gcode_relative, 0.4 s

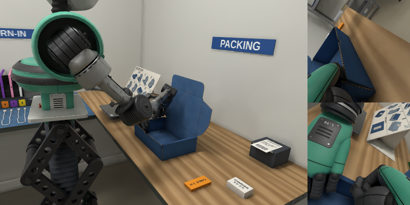R 456 97 62, -1 -5 -100, 8 100 -5, 0, tips 35 70 94, 21 42 63, 5 40 64, -10 37 59, -22 37 55. L 358 108 18, 23 -4 -97, -5 100 -5, 8, tips 14 -35 124, 20 -58 125, 4 -58 124, -13 -59 121, -27 -57 109. Base. Camera -31 -903 524, 40 87 -30, 91 -41 4

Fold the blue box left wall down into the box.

T1 M100 (thumb) -1.7 -3.3 4.3
T2 G91 G1 X0.0 Y0.0 Z0.0 A0.0 B0.0 C0.0 S15.7
T2 M100 (thumb) 0.7 3.5 0.3
T2 M100 (index) 0.0 -4.8 -0.1
T2 M100 (middle) 0.0 -2.8 -0.2
T2 M100 (ring) 0.0 -3.3 0.0
T2 M100 (little) -0.1 -3.3 0.0
